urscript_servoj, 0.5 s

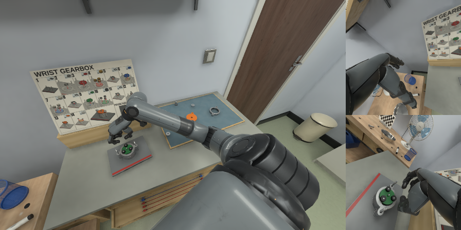R joints 26 34 -26 114 66 -79 -27, 520 -60 106, 3 7 -100, 23 97 7, 9, tips 17 28 108, 26 64 109, 6 44 75, -13 40 67. L joints 89 87 -48 111 -96 103 -115, 480 218 432, 0 0 -100, -92 -40 0, 96, tips 17 13 122, 29 -106 123, 6 -107 125, -18 -107 121. Torso joints 725. Base. Head -38 45. Camera 114 -50 602, 55 -44 -71, -62 -78 0
servoj([0.4546, 0.5889, -0.4525, 1.9891, 1.1529, -1.3763, -0.4765]) # right
rq_move(230) # right
set_thumb([0.017, 0.028, 0.108]) # right
set_index([0.026, 0.064, 0.109]) # right
set_middle([0.006, 0.044, 0.075]) # right
set_ring([-0.013, 0.040, 0.067]) # right
servoj([1.5586, 1.5221, -0.8343, 1.9442, -1.6839, 1.7913, -2.0048]) # left
rq_move(0) # left
set_thumb([0.017, 0.013, 0.122]) # left
set_index([0.029, -0.106, 0.123]) # left
set_middle([0.006, -0.107, 0.125]) # left
set_ring([-0.018, -0.107, 0.121]) # left
set_torso([0.725])
set_base([0.000, 0.000, 0.0000])
set_head([-0.6710, 0.7859])

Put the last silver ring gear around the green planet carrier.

servoj([0.4572, 0.5888, -0.4514, 1.9886, 1.1554, -1.3788, -0.4751]) # right
rq_move(165) # right
set_thumb([0.017, 0.007, 0.122]) # right
set_index([0.028, 0.089, 0.124]) # right
set_middle([0.006, 0.056, 0.106]) # right
set_base([0.000, 0.000, -0.0001])
